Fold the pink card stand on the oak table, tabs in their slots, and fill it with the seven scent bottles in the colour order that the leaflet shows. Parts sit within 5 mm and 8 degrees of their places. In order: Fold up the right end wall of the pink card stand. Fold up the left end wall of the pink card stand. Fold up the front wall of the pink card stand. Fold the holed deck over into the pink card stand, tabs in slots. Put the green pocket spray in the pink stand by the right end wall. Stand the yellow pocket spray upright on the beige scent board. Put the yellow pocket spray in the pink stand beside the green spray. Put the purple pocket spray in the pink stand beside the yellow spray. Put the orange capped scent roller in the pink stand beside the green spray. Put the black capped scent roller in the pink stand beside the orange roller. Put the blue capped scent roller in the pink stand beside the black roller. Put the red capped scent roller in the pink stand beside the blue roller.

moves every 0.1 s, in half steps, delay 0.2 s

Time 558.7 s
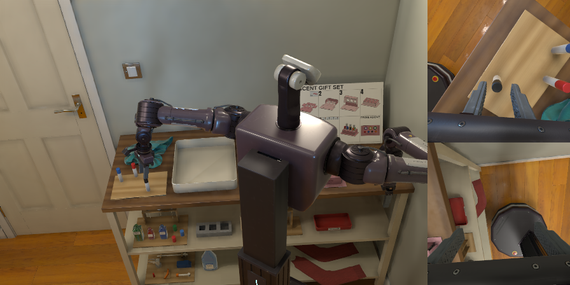C540 R640833546500600500500500400110e666745480 L393840604482598489448500586038e426724558

hold
L503500497
hold
hold
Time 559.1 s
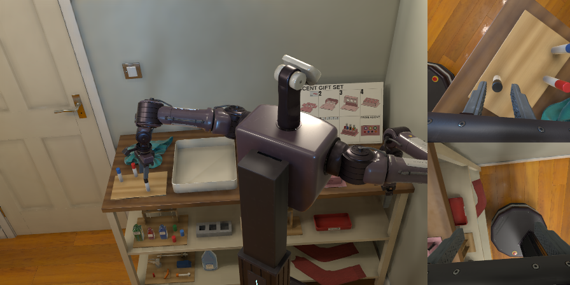C540 R640833546500600500500500400110e666745480 L393840604482598490449500586038e426724558

hold
L503510497
L506522498500500500497
L504532499500500500507
L502536499500500500490
